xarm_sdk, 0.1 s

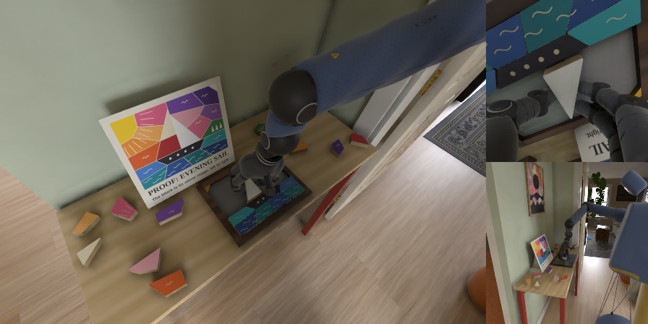R 654 62 35, 22 9 -97, 9 99 11, 23, tips 0 -24 176, 15 21 178, -15 21 178. Base. Camera 308 216 629, 57 -21 -80, -26 -96 7
arm.set_servo_cartesian([653.6, 62.4, 35.0, 173.4, 12.1, 173.4])
arm.set_gripper_position(126)
arm.move_thumb(0.0, -23.9, 176.2)
arm.move_index(15.2, 21.2, 177.9)
arm.move_middle(-15.2, 21.3, 177.6)
base.move(0.0, 0.0, 0.0)

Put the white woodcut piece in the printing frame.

arm.set_servo_cartesian([653.0, 61.5, 35.0, 173.3, 12.3, 173.4])
arm.set_gripper_position(110)
arm.move_thumb(0.0, -22.3, 175.8)
arm.move_index(15.2, 19.1, 177.4)
arm.move_middle(-15.2, 21.2, 177.5)
